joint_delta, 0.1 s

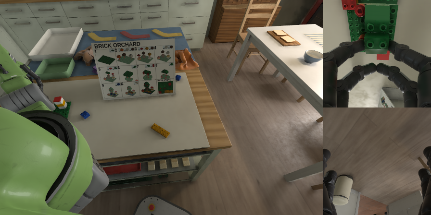R joints 75 -20 51 83 127 129 72, 157 -588 818, -6 -20 -98, 96 -27 0, 126, tips 18 -74 147, 18 74 147, -18 74 147, -18 -74 147. L joints 69 61 18 36 72 -159 -144, 306 757 1021, 2 -5 -100, 83 56 -1, 26, tips 18 20 147, 18 -22 147, -18 -8 143, -18 6 143. Torso joints 673. Base. Head 24 52. Camera 100 32 1512, 56 24 -79, 40 -92 0

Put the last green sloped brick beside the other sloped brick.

R500498501502500501500500i500500500m500500500r500500500 L500500498502498502499486t500488496i500517494m500502499r500498499 B500500500 E501500
